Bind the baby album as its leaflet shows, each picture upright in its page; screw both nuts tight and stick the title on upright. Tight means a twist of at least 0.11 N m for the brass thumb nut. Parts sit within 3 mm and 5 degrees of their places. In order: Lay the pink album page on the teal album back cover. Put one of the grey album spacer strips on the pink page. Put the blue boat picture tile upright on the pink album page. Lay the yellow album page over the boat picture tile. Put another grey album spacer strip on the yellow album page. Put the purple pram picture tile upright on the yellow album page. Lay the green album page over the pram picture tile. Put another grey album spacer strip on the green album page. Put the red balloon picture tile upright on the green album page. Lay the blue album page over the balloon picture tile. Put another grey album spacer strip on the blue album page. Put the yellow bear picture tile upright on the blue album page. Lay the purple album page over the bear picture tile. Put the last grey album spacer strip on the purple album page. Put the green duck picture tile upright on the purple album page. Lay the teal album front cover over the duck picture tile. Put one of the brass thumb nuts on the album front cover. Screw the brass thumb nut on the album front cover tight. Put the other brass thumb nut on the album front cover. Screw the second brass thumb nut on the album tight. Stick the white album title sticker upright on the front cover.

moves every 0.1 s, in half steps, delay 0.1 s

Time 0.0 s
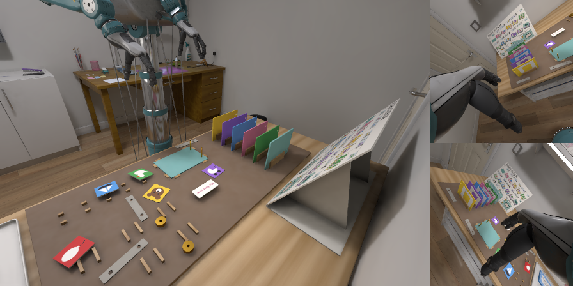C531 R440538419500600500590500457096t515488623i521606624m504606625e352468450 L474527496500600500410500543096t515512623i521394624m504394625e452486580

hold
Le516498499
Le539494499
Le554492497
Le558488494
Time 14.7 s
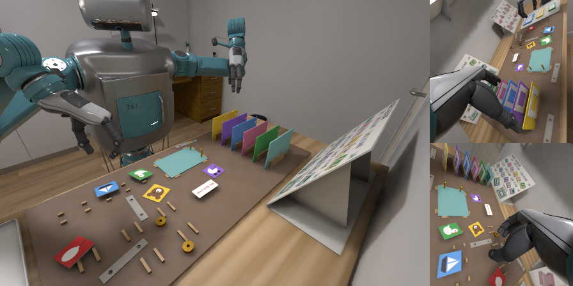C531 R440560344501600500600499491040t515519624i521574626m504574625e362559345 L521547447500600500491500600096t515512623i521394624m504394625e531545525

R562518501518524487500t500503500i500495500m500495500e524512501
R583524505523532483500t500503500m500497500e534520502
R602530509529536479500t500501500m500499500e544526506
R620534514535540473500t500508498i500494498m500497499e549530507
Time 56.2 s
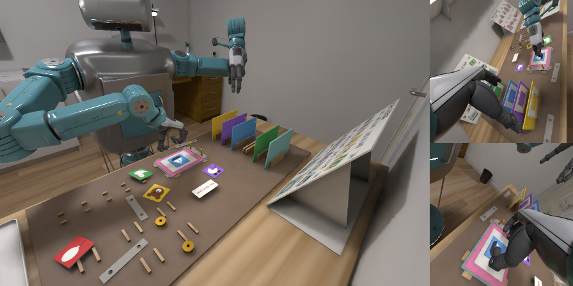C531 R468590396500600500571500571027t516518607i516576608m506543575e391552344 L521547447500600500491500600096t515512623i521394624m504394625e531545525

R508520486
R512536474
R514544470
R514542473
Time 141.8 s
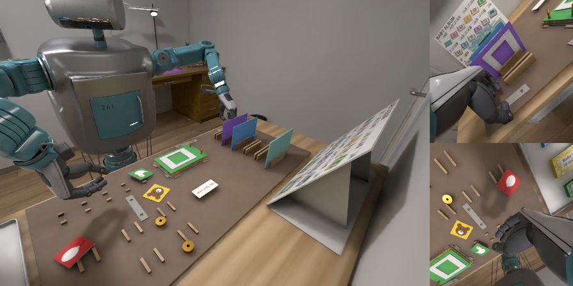C531 R435580343542549576461586466012t515533624i522561625m504560625e355535337 L520596463500600500435500576017t517476606i517432607m506457574e490528551

L501500502500498500500
L503500501
hold
hold
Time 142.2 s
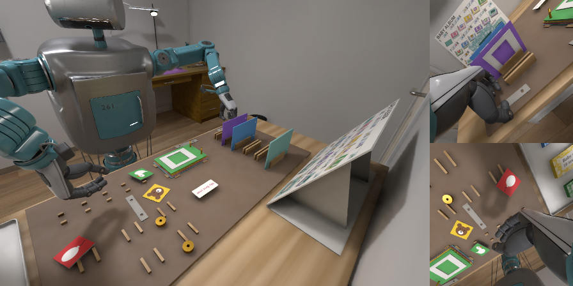C531 R435580343542549576461586466012t515533624i522561625m504560625e355535337 L520596463500600500434500575017t517475606i517431607m506457574e490528551

hold
L498514501
L498528504
L498532504
L498526501502502499500
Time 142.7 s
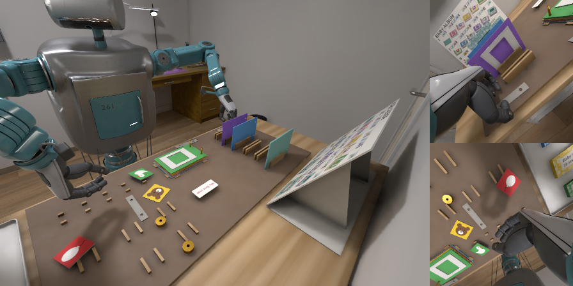C531 R435580343542549576461586466012t515533624i522561625m504560625e355535337 L520599463500600500434500575017t517475606i517431607m506457574e490529551

L500520500
L501516502500500500500
L498510501
hold
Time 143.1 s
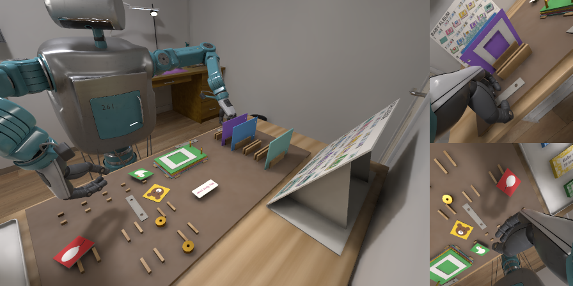C531 R435580343542549576461586466012t515533624i522561625m504560625e355535337 L520604464500600500434500576017t517475606i517431607m506457574e491531550

hold
L500500500
Lt500497500i500502500
Lt500495500i500505500
hold
Li500505500
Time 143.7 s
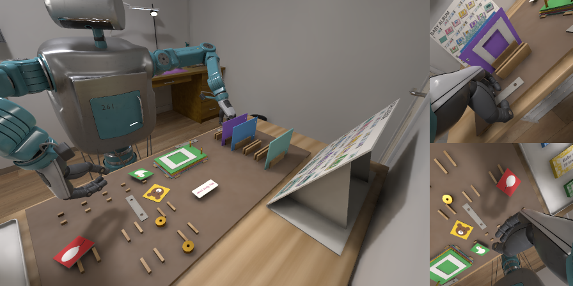C531 R435580343542549576461586466012t515533624i522561625m504560625e355535337 L520604464500600500434500575015t517474606i517432607m506457574e491531550

Lt500498500i500505500
hold
Lt500498500i500505500
Lt500497500i500505500
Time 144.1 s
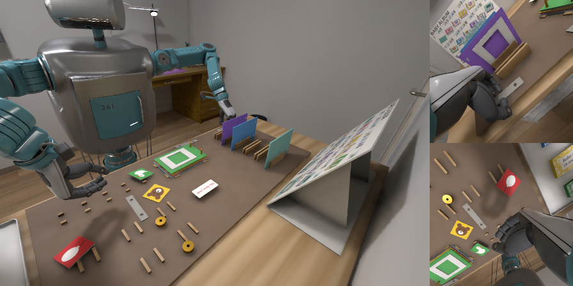C531 R435580343542549576461586466012t515533624i522561625m504560625e355535337 L520604464500600500434500575007t517470606i518438608m506457574e491531550

Lt500499500i500501500
Lt500499499i500502499m500500499
Lt501497497i501504497m500500497
Lt501496497i501505497
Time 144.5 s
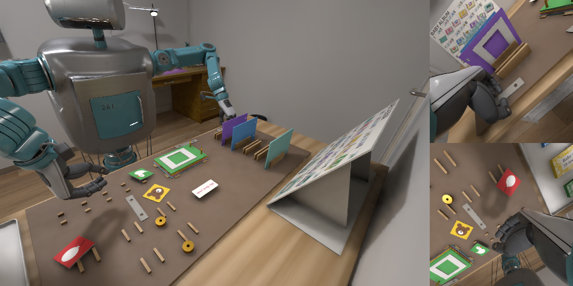C531 R435580343542549576461586466012t515533624i522561625m504560625e355535337 L520604464500600500434500575006t517469607i518439608m506457574e491531550

Lm500500497
Lt500495498i501507497m500500497
Lm500500497
Lm500500497
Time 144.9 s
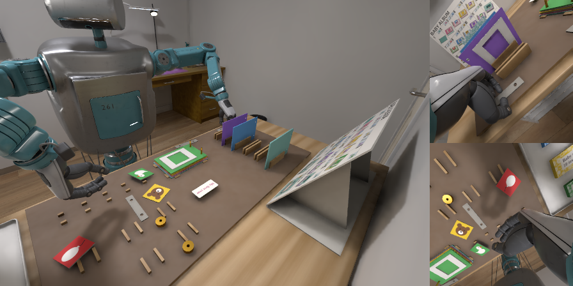C531 R435580343542549576461586466012t515533624i522561625m504560625e355535337 L520604464500600500434500576006t518469607i518439608m506456570e491531550

hold
L500496500m500500497
L500488500
L502482499
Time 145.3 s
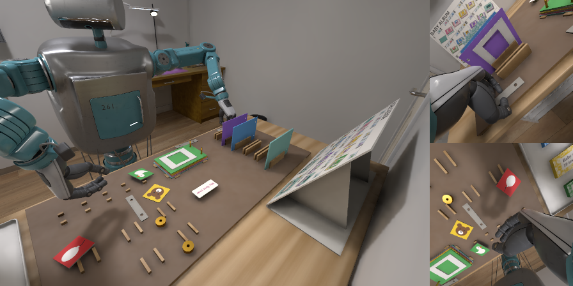C531 R435580343542549576461586466012t515533624i522561625m504560625e355535337 L520603464500600500434500575006t518469607i518439608m506456567e491531550

L500480500m500500497
L500476500
L500474500
L500482500m500499499
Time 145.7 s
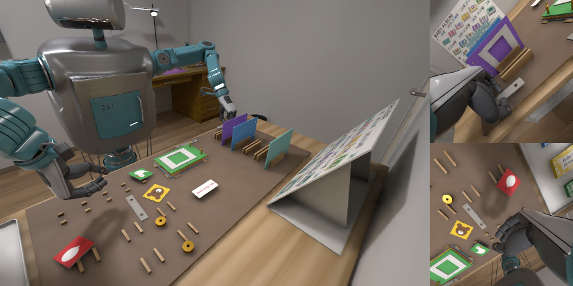C531 R435580343542549576461586466012t515533624i522561625m504560625e355535337 L520599464500600500434500575006t518469607i518439608m506456564e490529551

hold
hold
hold
L497484495500510500500
L494466487500520500500e498502501
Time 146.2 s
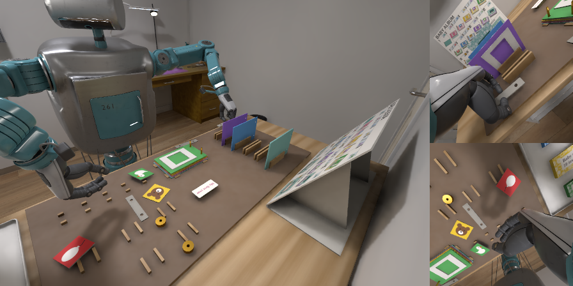C531 R435580343542549576461586466012t515533624i522561625m504560625e355535337 L520597464500600500434500575006t518469607i518439608m506455563e490528551

L488456477501528502500
L482454464501534502500
L476456454501536502500
L473458449501538502500
